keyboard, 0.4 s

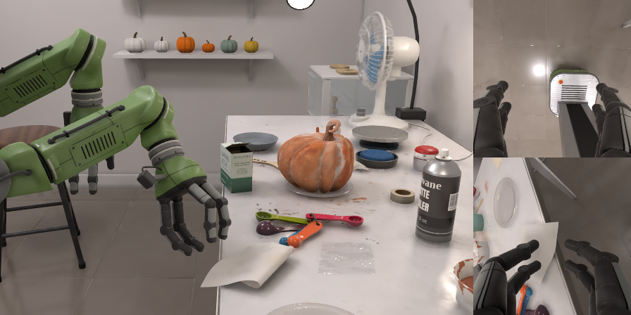R -54 391 768, 42 78 -46, -76 58 29, 37, tips 19 -27 147, 18 26 147, -18 27 147, -18 -26 147. L -297 352 981, 0 100 0, 1 0 -100, 126, tips 18 74 147, 18 -74 147, -18 -74 147, -18 74 147. Camera 1187, 0 30 95, 100 0 0

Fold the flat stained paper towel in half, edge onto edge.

R> a15 f7 s46 k2 q23 j1 L> a1 s1
